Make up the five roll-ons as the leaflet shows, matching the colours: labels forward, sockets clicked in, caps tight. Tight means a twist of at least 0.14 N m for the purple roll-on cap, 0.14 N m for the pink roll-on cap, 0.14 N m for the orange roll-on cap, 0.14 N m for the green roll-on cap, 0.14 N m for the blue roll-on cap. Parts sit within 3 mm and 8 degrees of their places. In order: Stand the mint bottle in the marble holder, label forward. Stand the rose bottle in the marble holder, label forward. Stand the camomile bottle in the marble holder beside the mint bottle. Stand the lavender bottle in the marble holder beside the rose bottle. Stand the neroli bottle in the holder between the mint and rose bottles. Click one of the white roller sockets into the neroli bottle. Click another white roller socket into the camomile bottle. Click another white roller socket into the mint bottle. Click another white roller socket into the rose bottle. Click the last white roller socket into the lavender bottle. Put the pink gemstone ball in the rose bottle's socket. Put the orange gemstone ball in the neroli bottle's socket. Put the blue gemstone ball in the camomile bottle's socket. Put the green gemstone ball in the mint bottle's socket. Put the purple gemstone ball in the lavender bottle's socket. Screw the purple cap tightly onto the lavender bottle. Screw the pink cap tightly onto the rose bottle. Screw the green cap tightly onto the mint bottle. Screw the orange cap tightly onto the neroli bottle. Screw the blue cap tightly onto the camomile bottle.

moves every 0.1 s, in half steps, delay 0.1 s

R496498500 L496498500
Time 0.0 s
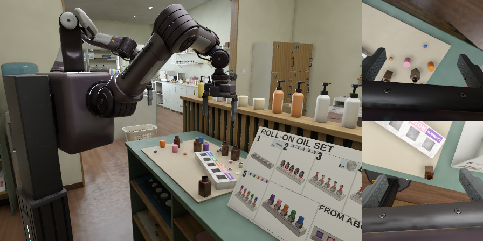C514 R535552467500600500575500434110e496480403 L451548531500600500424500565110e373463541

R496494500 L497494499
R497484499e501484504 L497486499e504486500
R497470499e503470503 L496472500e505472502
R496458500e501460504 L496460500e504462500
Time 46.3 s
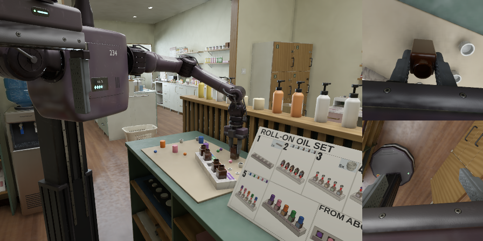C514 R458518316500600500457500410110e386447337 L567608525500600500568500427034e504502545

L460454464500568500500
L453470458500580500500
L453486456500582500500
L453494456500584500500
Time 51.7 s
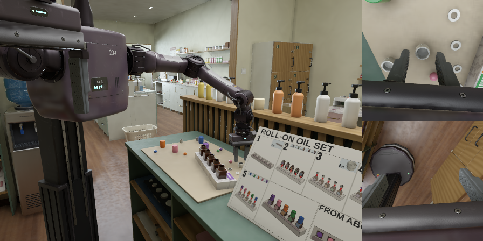C514 R458518316500600500457500410110e386447337 L569612503500600500402500481040e513503534

L496510501
hold
hold
hold
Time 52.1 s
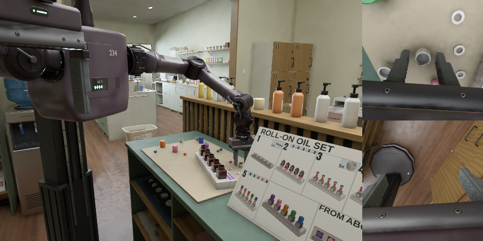C514 R458518316500600500457500410110e386447337 L569616503500600500402500481040e514505532

L498500501500500500473
hold
hold
hold
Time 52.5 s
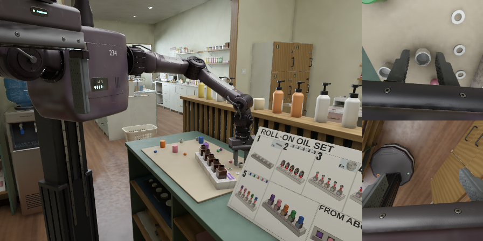C514 R458518316500600500457500410110e386447337 L569616503500600500402500481032e514505532

hold
hold
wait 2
L496470500
L488440496
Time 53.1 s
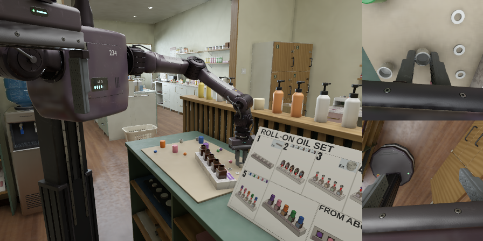C514 R458518316500600500457500410110e386447337 L569616503500600500402500481022e514505532

L462428491
L431430484
L412440479
L405452477
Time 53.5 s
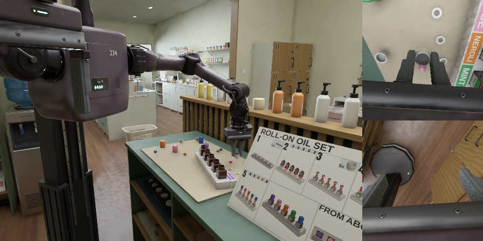C514 R458518316500600500457500410110e386447337 L563604501500600500402500481022e508499542

L404456475
L407460477
L424468481
L445478485
